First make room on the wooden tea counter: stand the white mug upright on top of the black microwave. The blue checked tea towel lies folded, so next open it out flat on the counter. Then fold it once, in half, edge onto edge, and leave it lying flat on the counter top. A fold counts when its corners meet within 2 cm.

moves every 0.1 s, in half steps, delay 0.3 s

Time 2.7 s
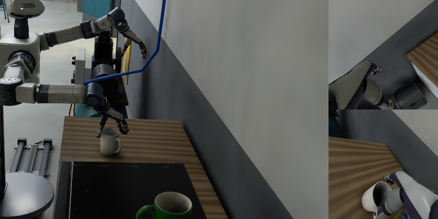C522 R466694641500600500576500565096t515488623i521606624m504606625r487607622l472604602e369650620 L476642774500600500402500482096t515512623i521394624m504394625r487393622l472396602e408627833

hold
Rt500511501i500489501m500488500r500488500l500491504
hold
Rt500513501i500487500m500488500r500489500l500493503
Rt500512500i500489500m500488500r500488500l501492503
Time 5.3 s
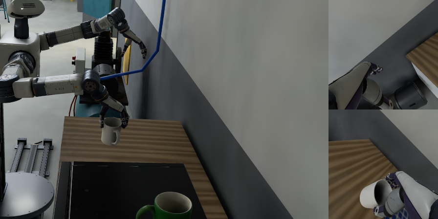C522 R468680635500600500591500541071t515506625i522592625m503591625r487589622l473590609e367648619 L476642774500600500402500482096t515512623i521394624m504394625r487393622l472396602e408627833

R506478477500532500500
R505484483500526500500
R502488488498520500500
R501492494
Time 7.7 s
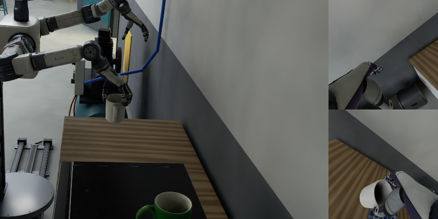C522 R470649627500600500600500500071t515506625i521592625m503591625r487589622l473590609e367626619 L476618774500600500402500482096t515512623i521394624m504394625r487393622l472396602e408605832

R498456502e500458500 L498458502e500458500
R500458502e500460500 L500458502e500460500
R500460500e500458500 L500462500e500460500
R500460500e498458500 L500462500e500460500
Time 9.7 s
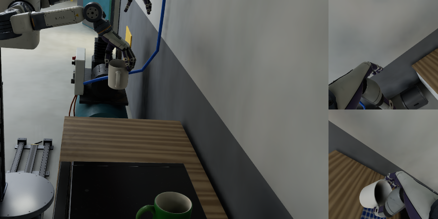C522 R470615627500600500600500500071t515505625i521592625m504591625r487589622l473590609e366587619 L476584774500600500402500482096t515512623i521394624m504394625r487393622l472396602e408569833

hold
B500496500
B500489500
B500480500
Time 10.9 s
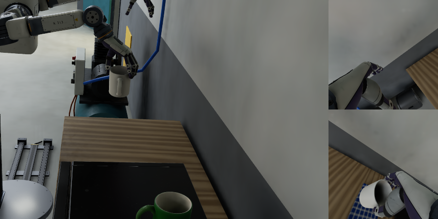C522 R474614603501600500600499500071t515505625i521592625m504591625r487589622l473590609e370587598 L480584751500600500402500482096t515512623i521394624m504394625r487393622l472396602e412569812

B499432500
B499430500
B500428500
B500429500
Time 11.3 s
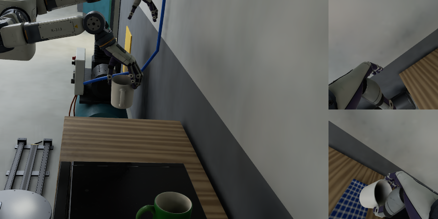C522 R480615576500600500600500500071t515505625i521592625m504591625r487589622l473590609e375587572 L485584723500600500402500482096t515512623i521394624m504394625r487393622l472396602e416569786

B499429500
B499429500
B500432500
B500435500
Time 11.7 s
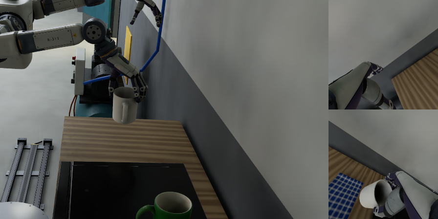C522 R485614545500600500600500500071t515505625i521592625m504591625r487589622l473590609e381587542 L491584693500600500402500482096t515512623i521394624m504394625r487393622l472396602e422568756

B500440500
B500443500
B499449500
B499454500
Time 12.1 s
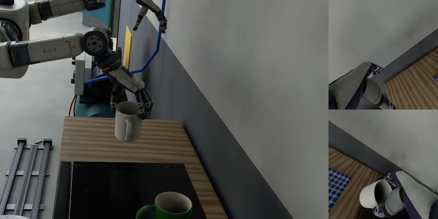C522 R490615519500600500600500500071t515505625i521592625m504591625r487589622l473590609e386587513 L495584667500600500402500482096t515512623i521394624m504394625r487393622l472396602e427568726

B500461500
B500468500
B500475500
B500482500
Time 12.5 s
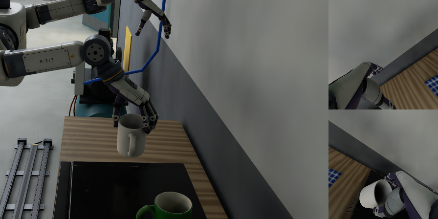C522 R494615495500600500600500500071t515505625i521592625m504591625r487589622l473590609e390587490 L500584642500600500402500482096t515512623i521394624m504394625r487393622l472396602e431568704

B500490500
hold
Rt502522499
hold
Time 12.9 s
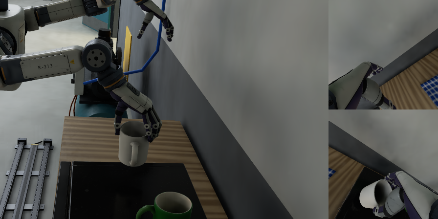C522 R496615486500600500600500500071t515505625i521592625m504591625r487589622l473590609e392587479 L502584633500600500402500482096t515512623i521394624m504394625r487393622l472396602e433568693

hold
hold
hold
hold
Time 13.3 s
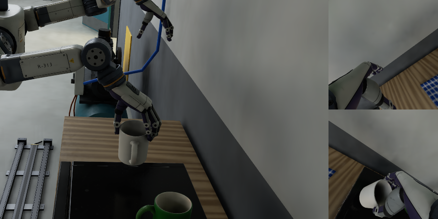C522 R496614486500600500600500500071t516505625i521592625m504591625r487589622l473590609e392587478 L501584634500600500402500482096t515512623i521394624m504394625r487393622l472396602e433568692

hold
hold
R499508504492500501500
R499520506484500499500
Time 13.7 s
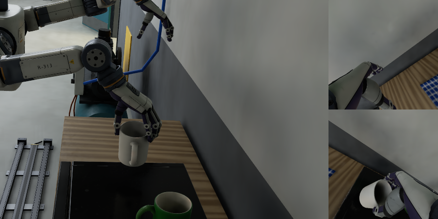C522 R496615485500600500600500500071t516505625i521592625m504591625r487589622l473590609e392587478 L502584633500600500402500482096t515512623i521394624m504394625r487393622l472396602e433568692

R499528508478500500500
R499530508476500500500
R499534506482500499500
R499532504490500498500
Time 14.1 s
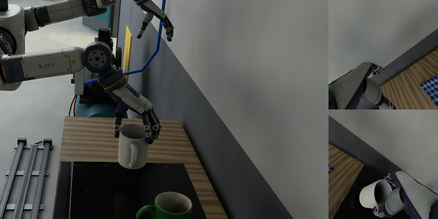C522 R496617486500600493600500500071t516505625i521592625m504591625r487589622l473590609e392586478 L502584633500600500402500482096t515512623i521394624m504394625r487393622l472396602e433568692

R498520502
hold
R500498500
hold
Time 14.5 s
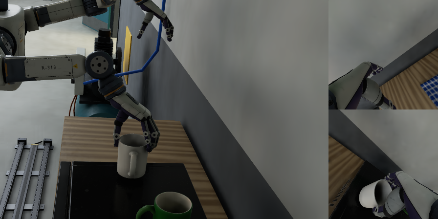C522 R496624487500598482600500500071t516505625i521592625m504591625r487589622l473590609e391584478 L502584633500600500402500482096t515512623i521394624m504394625r487393622l472396602e433568692

hold
R500500502
R498504500
R498506500t500522498i498482500
R498506500
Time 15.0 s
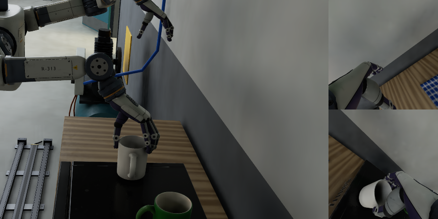C522 R496625486501598482600499500071t516505625i521592625m504591625r487589622l473590609e391584478 L502584633500600500402500482096t515512623i521394624m504394625r487393622l472396602e433568692

R500508502
R500510500
R500510500
R500498500
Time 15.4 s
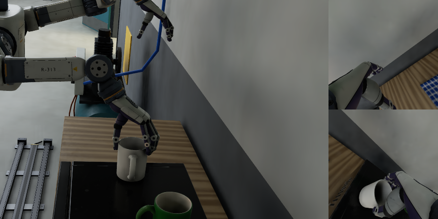C522 R496626486501598482600499500071t516505625i521592625m504591625r487589622l473590609e390583478 L501584633500600500402500482096t515512623i521394624m504394625r487393622l472396602e433568692

hold
R500498500
hold
hold
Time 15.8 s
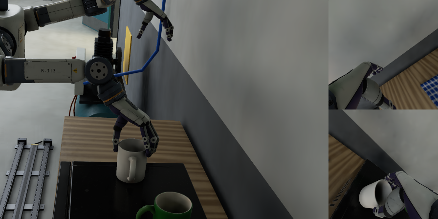C522 R496627487501598482600499500071t515505625i521592625m504591625r487589622l473590609e390583478 L501584633500600500402500482096t515512623i521394624m504394625r487393622l472396602e433568692

hold
Rt501521499i499484501
R500500500t500510500i499492501m501497500
Rt500499500i500501500m500501500
Rt500498500i500502500m500502500r500503500l500502499
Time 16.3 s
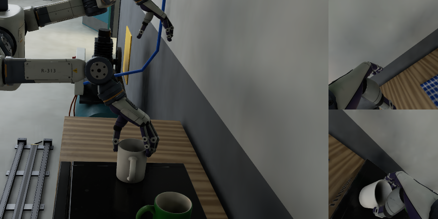C522 R496627486501598482600499500071t515505625i521592626m504591626r487589622l473590609e390583478 L501584633500600500402500482096t515512623i521394624m504394625r487393622l472396602e433568692

Rt500496500i500504500m500504500r500505500l500504498
Rt500488500i500511499m500512500r500511500l500508497
Rt500485498i500511499m500513500r500512500l499514494
Rr500509500
Rt500496499r500507500l499508496
hold
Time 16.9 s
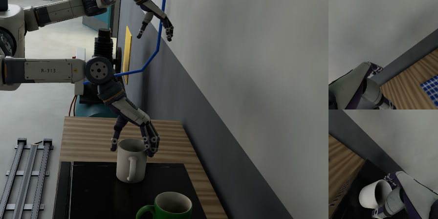C522 R496627486501598482600499500092t515495625i521602625m504600626r487597622l473594607e390583478 L501584633500600500402500482096t515512623i521394624m504394625r487393622l472396602e433568692

hold
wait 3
R500482500506500501500
R500462498512500500500
R501446496518498501500
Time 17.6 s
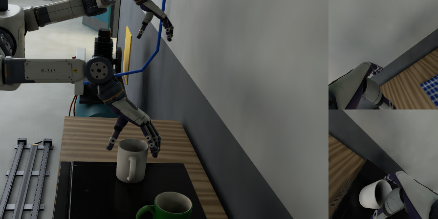C522 R496627486501598482600499500096t515488623i521604625m504606626r487607622l472605602e390583478 L501584633500600500402500482096t515512623i521394624m504394625r487393622l472396602e433568692

R499442496522498502500
R501450496520500502500
R501462496514500500500
R500482498
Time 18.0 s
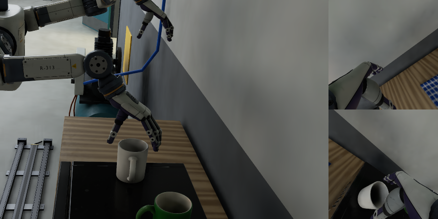C522 R496621486500599489600500500096t515488623i521604625m504606626r487607622l472605602e391585478 L501584633500600500402500482096t515512623i521394624m504394625r487393622l472396602e433568692

R500492500502500500500
hold
hold
hold
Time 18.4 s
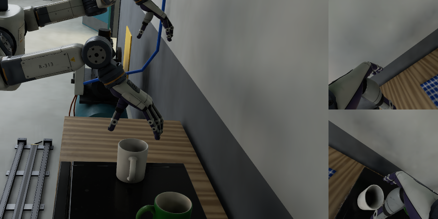C522 R496613486500600499600500501096t515488623i521604625m504606626r487607622l472605602e394589478 L501584633500600500402500482096t515512623i521394624m504394625r487393622l472396602e433568692

hold
Ri501502499r500493501l500498501
Ri502502499m501500500r500461496l502480507
Rm502500500r502437470l505448499
Ri502504499r503447449l507438471
Rr502476452l505460454
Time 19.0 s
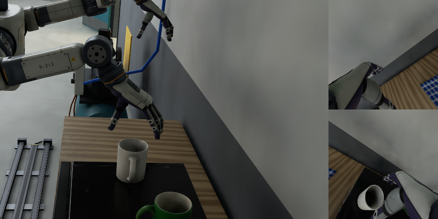C522 R496613486500600500600500500096t515488623i521603625m504606626r487605622l472604602e394590478 L501584633500600500402500482096t515512623i521394624m504394625r487393622l472396602e433568692

Rl501487462
Rl500501483
Rr500500498l501500497
Rr500500499l501500498
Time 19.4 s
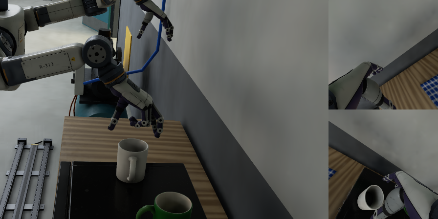C522 R496613486500600500600500500096t515488623i524604625m506606626r490540575l479538578e394590478 L501584633500600500402500482096t515512623i521394624m504394625r487393622l472396602e433568692

Li501500500r500508501l500501501
Li502500500m501500500r500538496l502520507
Rl500501499 Li502500500m502500500r502563471l505552498
Lr502552450l507562471
Lr502525452l505540452
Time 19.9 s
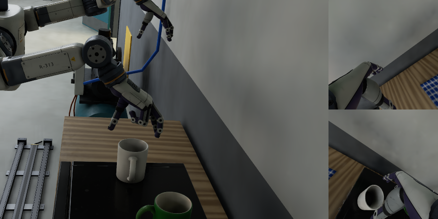C522 R496613486500600500600500500096t515488623i524605624m506606626r490540567l479538561e394590478 L501584633500600500402500482096t515512623i521394624m504394625r488395622l472396602e433568692

Lr501504474l502512464
Ll500499483
hold
R498500510t500511502i500488501m501488500 L495510505t500489501i501515501m500512500r500500499l500500497
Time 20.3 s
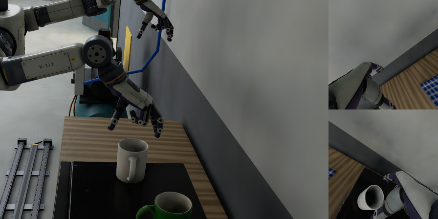C522 R496613486500600500600500500096t515488623i524605624m506606626r490540566l478539560e394590478 L501584633500600500402500482096t515512623i523394624m506394625r490460575l479462577e433568692

R495500528 L484526511t500488501
R489500549t500512501i500488500m500489500 L472548521t500486501i500512500m500512500
R486498569t500510500i500490500m500489500 L460566531t500488500i500511500m500512500
R483498582t500509500i500489500m500489500 L453582538t500488500i500512500m500512500
